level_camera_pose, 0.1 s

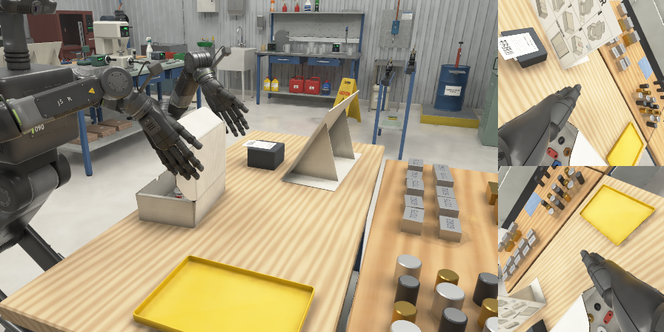R -138 280 925, 55 39 74, 33 71 -62, 29, tips 56 104 74, 27 144 97, 4 153 102, -17 145 97, -40 123 84. L -68 280 1152, 11 38 -92, -60 -71 -37, 30, tips 55 -104 74, 27 -144 97, 5 -153 102, -18 -145 98, -40 -125 82. Base. Camera 538, 0 36 93, 100 -1 0
R466570481555539574533571438029t500500500i500500500m500500500r500500500l500500500 L483570538511538408440429463030t500500500i500500500m500500500r500500500l500500500 B500500500

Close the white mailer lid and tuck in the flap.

R463570484555538574533571438029t499500500l500500501 L479570537510538408440429463029t500500501l499502502
